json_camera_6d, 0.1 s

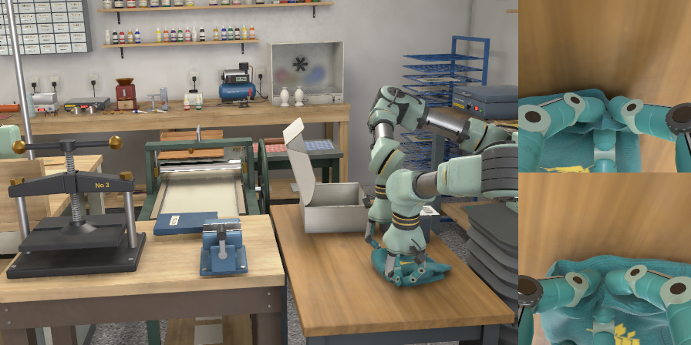R 327 206 1433, 5 98 19, 99 -3 -11, 4, tips 0 -11 143, 8 4 142, -8 4 141. L 333 250 1322, 4 91 42, -78 29 -55, 4, tips 0 12 144, 8 -4 142, -9 -5 142. Base. Camera 622, -3 -96 -27
{"right": {"position": [0.327, 0.206, 1.433], "rotation": [0.103, -0.199, 0.975, 0.993, -0.030, -0.111], "gripper": 0.004, "thumb": [0.000, -0.011, 0.143], "index": [0.008, 0.004, 0.142], "middle": [-0.008, 0.004, 0.141]}, "left": {"position": [0.333, 0.250, 1.322], "rotation": [0.623, 0.306, -0.720, -0.781, 0.294, -0.551], "gripper": 0.004, "thumb": [0.000, 0.012, 0.144], "index": [0.008, -0.004, 0.142], "middle": [-0.009, -0.005, 0.142]}, "base": [0.000, 0.000, 0.000]}

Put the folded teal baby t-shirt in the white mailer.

{"right": {"position": [0.327, 0.206, 1.434], "rotation": [0.103, -0.199, 0.975, 0.993, -0.031, -0.111], "gripper": 0.006, "thumb": [0.000, 0.006, 0.133], "index": [-0.013, -0.008, 0.126], "middle": [0.012, -0.007, 0.127]}, "left": {"position": [0.333, 0.252, 1.323], "rotation": [0.633, 0.310, -0.709, -0.772, 0.307, -0.556], "gripper": 0.010, "thumb": [0.000, -0.006, 0.132], "index": [-0.014, 0.008, 0.125], "middle": [0.014, 0.008, 0.125]}, "base": [0.000, 0.000, 0.000]}
